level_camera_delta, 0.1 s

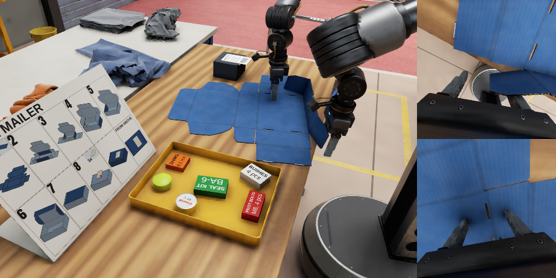R 258 620 1141, 0 100 0, 14 0 99, 80. L 360 607 787, -10 99 1, 14 0 99, 80. Base. Camera 635, 0 60 80, 100 0 0

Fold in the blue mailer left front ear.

R501506501500500500501 L468504493500500499500
